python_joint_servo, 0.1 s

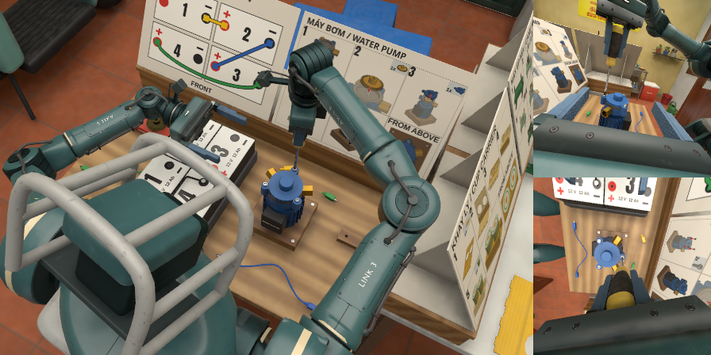R joints 107 12 -91 71 -75 97 131, 507 -20 311, 0 1 -100, 94 34 1, 29. L joints 38 51 -42 92 -32 63 -85, 464 129 244, 0 -100 -1, -100 0 1, 110. Torso joints 351. Base. Camera -98 -231 1163, 48 22 -85, 47 -88 3
right.servo_j([1.863, 0.202, -1.585, 1.247, -1.310, 1.693, 2.283])
right.gripper.move(0.029)
left.servo_j([0.670, 0.882, -0.737, 1.612, -0.565, 1.096, -1.476])
left.gripper.move(0.110)
torso.move(0.351)
base.move(0.000, 0.000, 0.000)

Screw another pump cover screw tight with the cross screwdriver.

right.servo_j([1.866, 0.206, -1.587, 1.245, -1.302, 1.689, 2.356])
right.gripper.move(0.000)
